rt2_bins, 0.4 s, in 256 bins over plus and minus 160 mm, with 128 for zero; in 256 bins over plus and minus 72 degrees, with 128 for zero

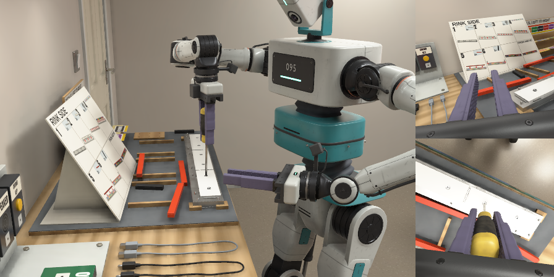R 405 -37 151, 0 0 -100, 9 100 0, 29. L 465 213 130, 69 -72 0, -72 -69 0, 24. Base. Camera 972 1128 531, -42 -86 -28, -90 44 -1

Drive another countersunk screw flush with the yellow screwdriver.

0 129 130 128 128 127 53 218 128 128 128 128 128 128 207 128 128 128
